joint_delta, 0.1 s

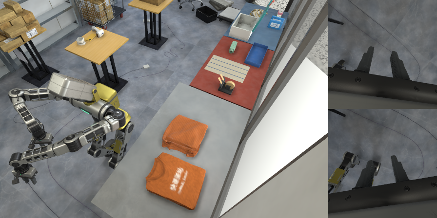R joints 109 42 -102 118 -82 79 41, 399 -122 165, 12 7 -99, 55 -83 1, 37. L joints 100 -15 -107 30 -82 82 67, 605 -37 161, 24 8 -97, 38 -92 2, 37. Torso joints 346. Base. Camera 544 835 1391, -53 -30 -80, -50 87 1

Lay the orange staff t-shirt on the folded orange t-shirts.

R501501500504499500503500 L503505500513499499507500 B510500500
